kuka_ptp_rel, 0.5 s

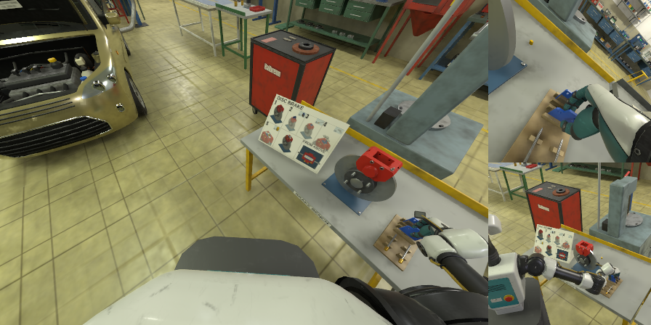R joints -27 59 72 28 -27 62, 267 -697 820, 1 0 -100, 66 -75 1, 21, tips 15 29 124, 24 64 125, 6 65 126, -10 40 66, -21 39 60. Torso joints 438. Base. Camera 63 -3 1531, 59 4 -81, 5 -100 0

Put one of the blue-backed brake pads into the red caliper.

PTP_REL {A1 -0.29, A2 0.30, A3 0.19, A4 0.17, A5 -0.02, A6 0.21}
GRIP(20.2)
SET_torso({t1 15.9})
